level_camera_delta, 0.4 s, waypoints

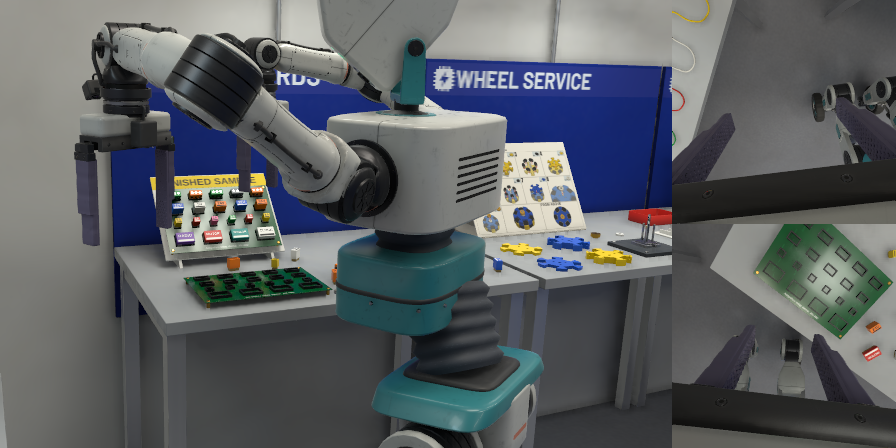R -149 266 1534, 0 100 0, 60 0 80, 71. L -292 260 1084, 0 100 0, 54 0 84, 128. Base. Camera 529, 1 22 98, 100 -3 0

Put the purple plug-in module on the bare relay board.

R603542593500517499469 L500500500500500500500 B500500500
